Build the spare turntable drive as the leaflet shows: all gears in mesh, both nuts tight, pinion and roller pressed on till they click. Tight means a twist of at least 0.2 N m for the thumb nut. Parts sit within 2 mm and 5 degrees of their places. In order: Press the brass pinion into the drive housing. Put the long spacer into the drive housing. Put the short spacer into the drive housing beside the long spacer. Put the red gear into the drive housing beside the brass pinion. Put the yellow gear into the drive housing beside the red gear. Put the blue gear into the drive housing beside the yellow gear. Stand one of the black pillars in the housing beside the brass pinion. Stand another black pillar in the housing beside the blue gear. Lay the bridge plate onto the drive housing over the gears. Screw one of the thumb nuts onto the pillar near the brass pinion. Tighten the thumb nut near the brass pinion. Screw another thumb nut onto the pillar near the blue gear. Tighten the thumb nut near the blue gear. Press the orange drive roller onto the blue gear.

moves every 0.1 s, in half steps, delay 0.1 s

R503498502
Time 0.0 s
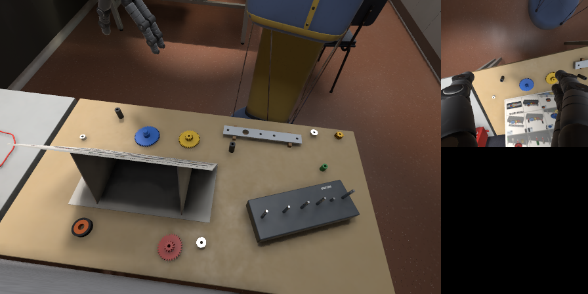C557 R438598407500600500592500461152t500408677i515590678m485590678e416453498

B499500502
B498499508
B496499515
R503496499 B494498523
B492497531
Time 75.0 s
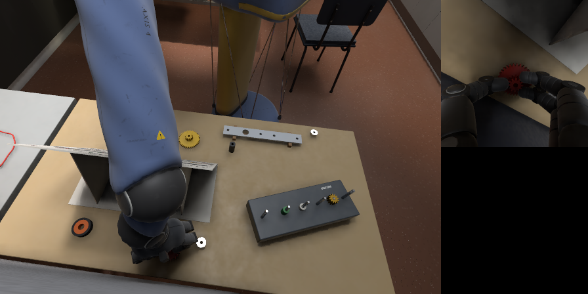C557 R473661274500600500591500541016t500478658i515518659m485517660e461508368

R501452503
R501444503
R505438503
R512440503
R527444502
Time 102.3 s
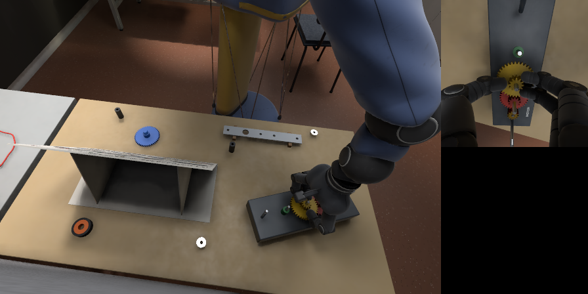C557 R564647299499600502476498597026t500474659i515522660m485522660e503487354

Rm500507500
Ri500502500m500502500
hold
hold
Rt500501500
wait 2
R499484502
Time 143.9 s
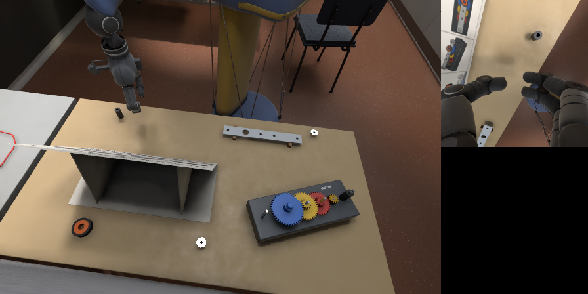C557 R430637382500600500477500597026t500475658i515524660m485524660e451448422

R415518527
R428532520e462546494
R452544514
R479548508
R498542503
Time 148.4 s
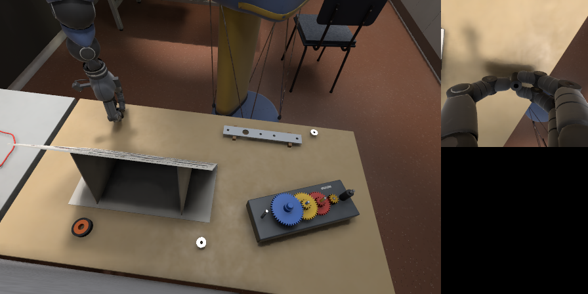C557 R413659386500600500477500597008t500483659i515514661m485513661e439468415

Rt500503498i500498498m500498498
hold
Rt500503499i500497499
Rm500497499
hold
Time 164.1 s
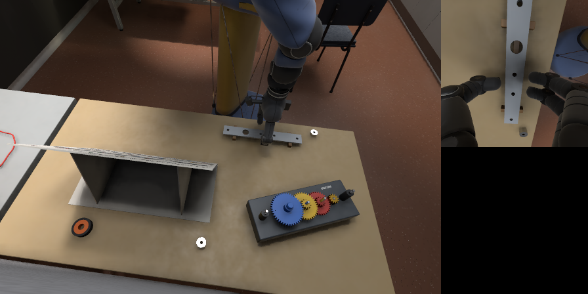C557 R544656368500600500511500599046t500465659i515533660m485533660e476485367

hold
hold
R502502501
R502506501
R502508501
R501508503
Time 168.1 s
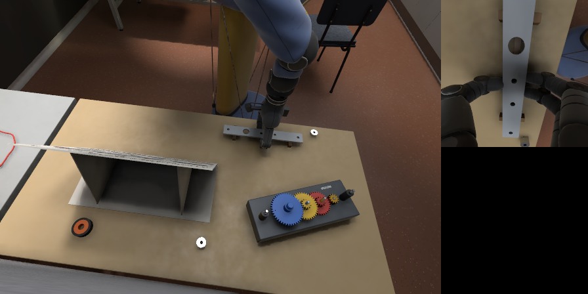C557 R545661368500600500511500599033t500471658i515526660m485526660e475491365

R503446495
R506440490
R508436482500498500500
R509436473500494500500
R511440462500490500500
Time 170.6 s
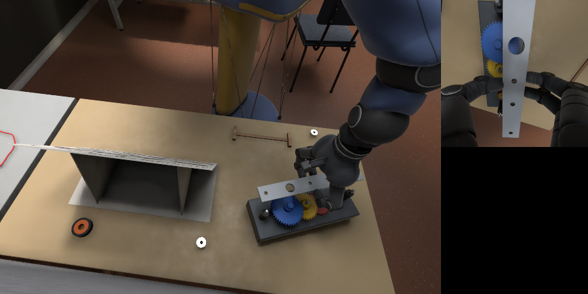C557 R564633309500600500477500597033t500471658i515526660m485526660e497475362

hold
hold
R502498497
R502502489
R505504484
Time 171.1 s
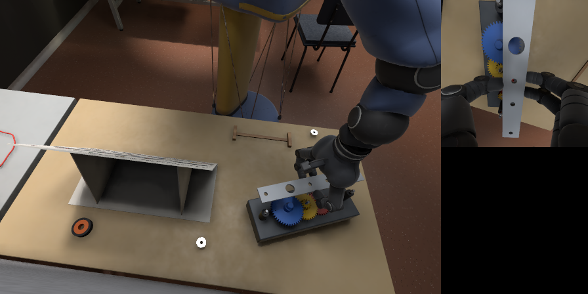C557 R564634307500600500477500597033t500471658i515526660m485526660e498476361

R506506482
R507506481
R505508480
R506506482
R504508489
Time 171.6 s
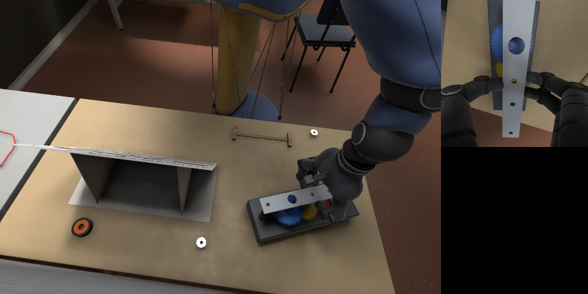C557 R566637302500600500477499597033t500471658i515526660m485526660e502479358

R500506496
R499506502
R499504502
R498504503
hold
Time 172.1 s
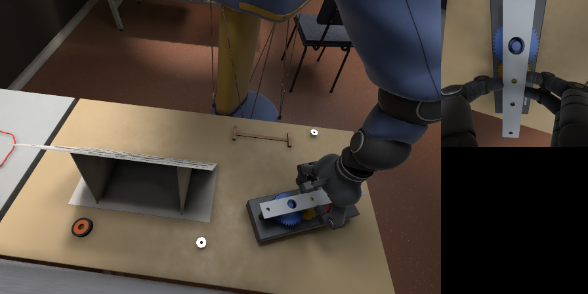C557 R566640301500600500477500597033t500471658i515526660m485526660e502481357

hold
hold
R501496503
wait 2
R500498504
R500500504
R501502503
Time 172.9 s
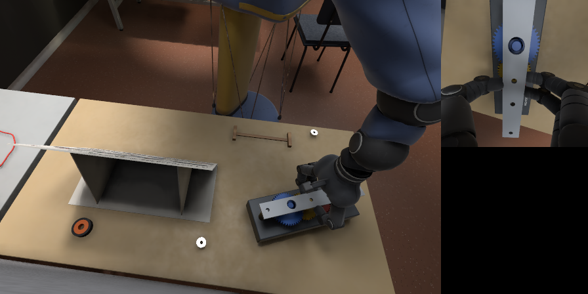C557 R566641301500600500477500597033t500471658i515526660m485526660e502481357

R499502502
R499502502
hold
R500500504
R500500504
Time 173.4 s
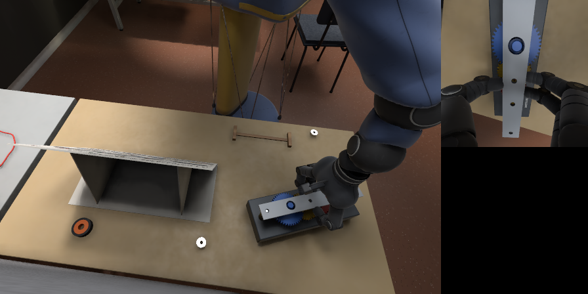C557 R566642300500600500477500597033t500471658i515526660m485526660e503482356

R498502503
R499502502
R499502502
R501500503
R501502503
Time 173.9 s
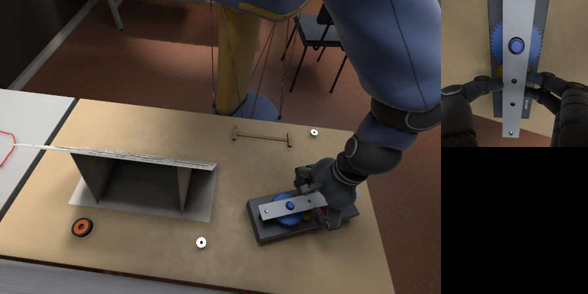C557 R566644300500600500477500597033t500471658i515526660m485526660e503483356

R501502503
R501500503
R500498504
R498498503
R498498503
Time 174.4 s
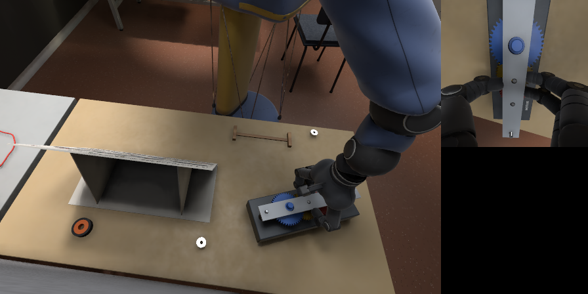C557 R566645301500600500477500597033t500471658i515526660m485526660e503484355

hold
R501498503
hold
hold
R499496502
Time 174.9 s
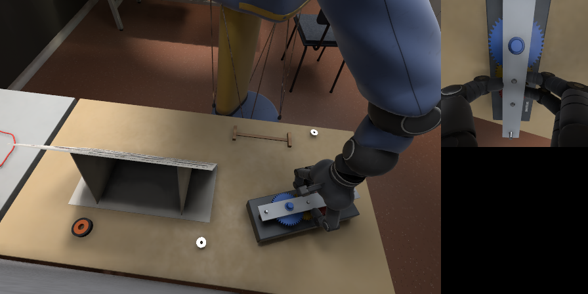C557 R566646300500600500477500597033t500471658i515526660m485526660e503484355

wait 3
R498498503t500505499i500495499m500496499
Rt500499500i500499500m500499500
Rt500498500i500501500m500501500
Rt500497500i500503500m500503500
Rt500497500i500504500m500504500
Rt500497500i500504500m500504500
R501496503i500504500m500503500
Rt500499500m500502500
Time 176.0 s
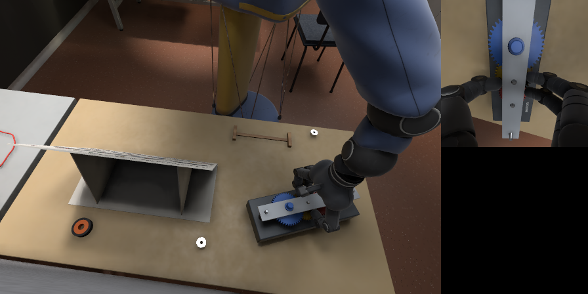C557 R566646300500600500477500597042t500466658i515531661m485531660e503485355

hold
Rm500501500
R499494502
R499492502
R499488502
R500482504
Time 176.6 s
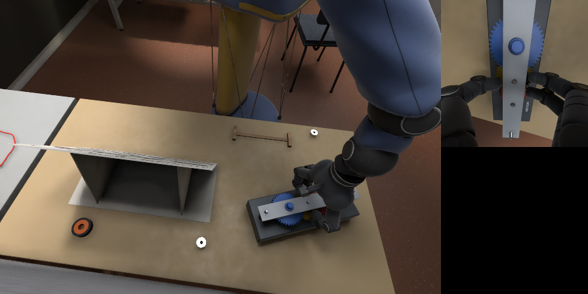C557 R566645300500600500477500597044t500465658i515532661m485532660e503484355

R500472504
R498464503
R499470502
R500484504
hold
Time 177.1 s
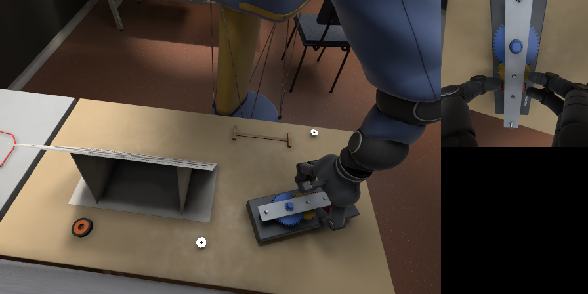C557 R566639300500600500477500597044t500465658i515532661m485532660e502481358

hold
R501488505t500506500i500495499m500496500
R503478511500498500500m500495500
R506468522500490500500t500506500i500495499
R510466534500482500500t500499500i500499500m500499500
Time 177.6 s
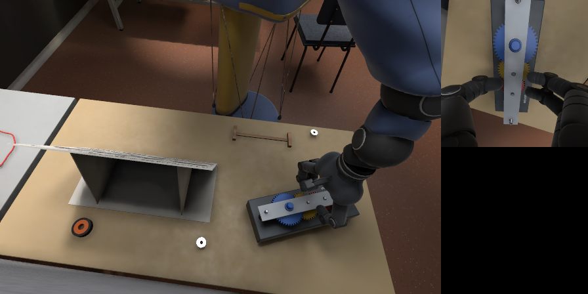C557 R566636302500600500475500597036t500470658i515529660m485529660e501478359

R518470548500476500500t500502499i500497499m500498499
R524480562500472500500t500499500i500499500m500499500e517474507
R528492572500468500500t500503499i500497499m500496499
R529502577500464500500t500501501i500499501m500499501
R528510579502464501500t500503500i500498500m500498500
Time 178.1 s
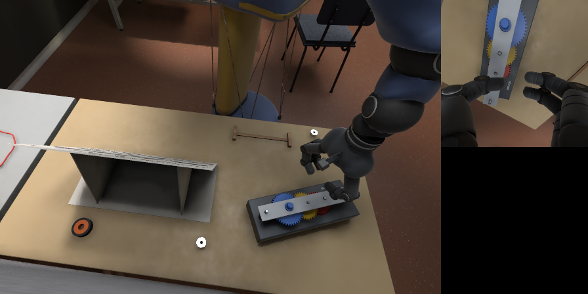C557 R573632319500600499448500586031t500472658i515526659m485525659e504470362

R529510577502464501500t500499501i500501501m500501501
R529510577500464500500t500500501
R528510579501464498500t500499500i500501500
R530510580501464498500
R531512578500466500500e537498492
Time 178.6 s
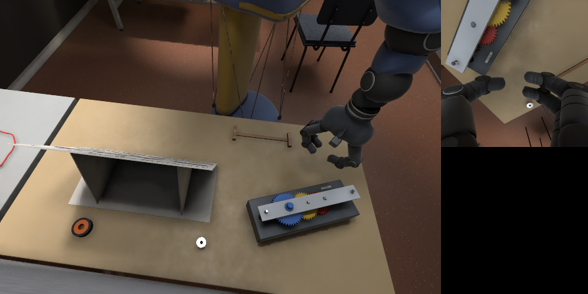C557 R580636337500600500425500566031t500472659i515526660m485526660e511468362

R531512578502466501500e542498492
R531512578503464499500e538502490
R528512579501464498500
R526514578501464498500
R525524577501464498500
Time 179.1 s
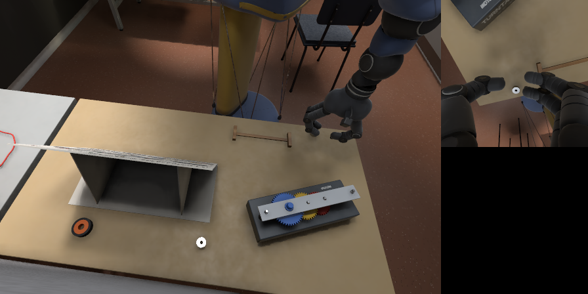C557 R588640358499600500407499537031t500472658i515526660m485526660e523466360

R523534571500464500500
R519546555500466500500
R513554538503470499500
R507554520501482498500e536546475
R503546511501492498500
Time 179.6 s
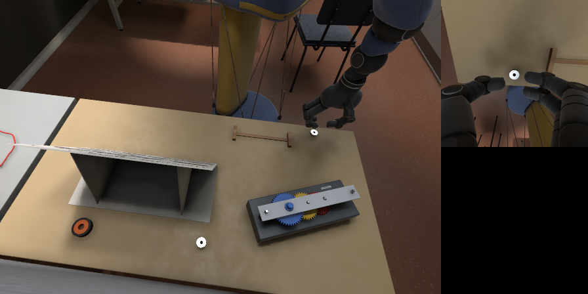C557 R594652372499600500400499507031t500472658i515526660m485526660e539475354

R500534504
R499522502
R499510502498500499500
hold
hold
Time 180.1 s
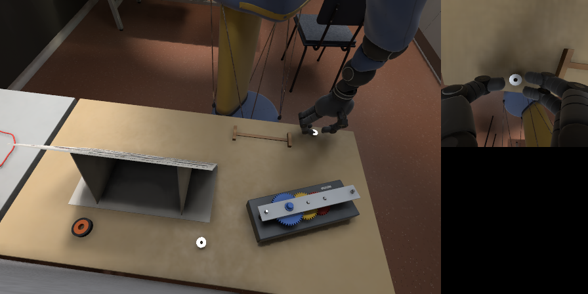C557 R594660373499600500400499505031t500472658i515526660m485526660e542480351

hold
R500502504
R500506504
R500508504
R500508504
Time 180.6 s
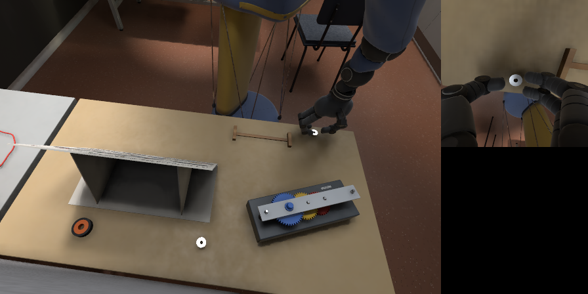C557 R594662373499600500400499505031t500472658i515526660m485526660e543481351

R500508504
R500506504
R501508503
R499508502
R499506502
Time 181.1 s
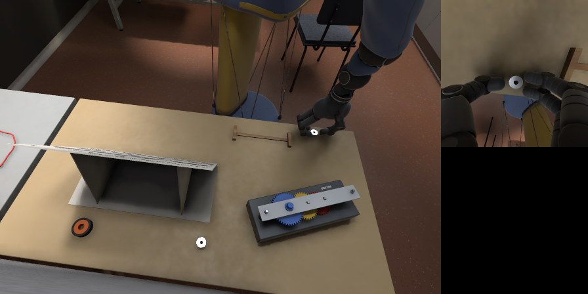C557 R594664373499600500400499505031t500472658i515526660m485526660e544484349

R499502502
R501500503
hold
hold
R499498502
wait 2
R501498503t500505500i500496500m500496500
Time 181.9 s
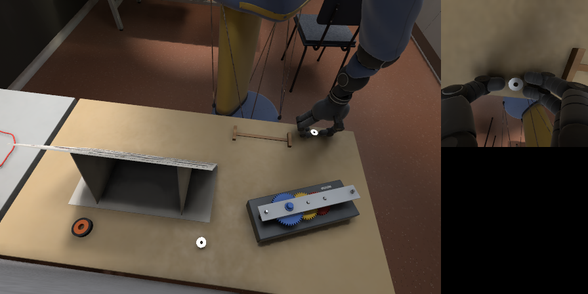C557 R594665373499600500400499505031t500472658i515526660m485526660e544484349

R500500500i500495500m500495500
R500500500t500505500m500495500
Rt500503500i500495500m500495500
Rt500502500i500495500m500495500
Rt500502500i500495500m500495500
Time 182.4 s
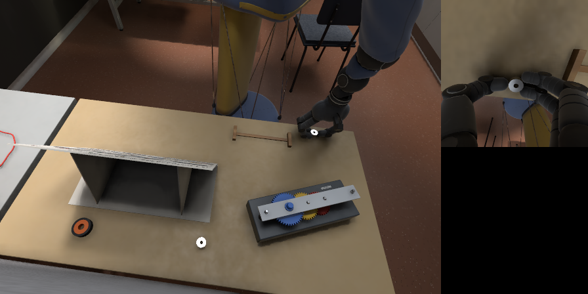C557 R594666373499600500400499505019t500478658i515520660m485519660e544485349

Rt500503500i500495500m500495500
Rt500504500i500495500m500495500
Rt500499500i500500499m500499499
Rt500501498i500499499m500498498
Rt500503497i500498498m500497497
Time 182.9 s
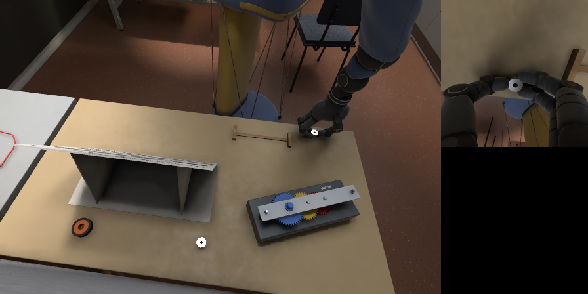C557 R594665373500600500400500505016t500478659i515517660m485516660e544485349

Rm500497498
Rt500504499i500497499m500497499
Rt500503500i500498500
hold
R499486502
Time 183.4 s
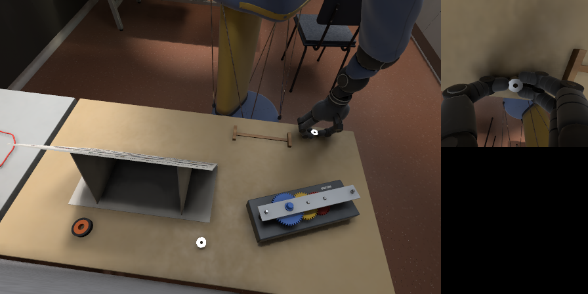C557 R594666373499600500400500505014t500480658i515516660m485516660e544485349

R500474500
R499462502500496500500
R499452502500490500500i500497499
R501440494500480500500
R502434485500472500500t500503498e477448528
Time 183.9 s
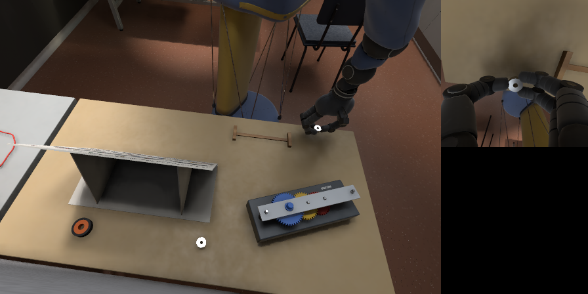C557 R594653371500600500400500494014t500480659i515516660m485516660e538476353

R503432471502466501500e473446531
R503436455502464501500t500504498i500497498
R500446440500464500500
R497456429499464502500i500496498m500496498e457490510
R500462424499464502500m500496499e452510500
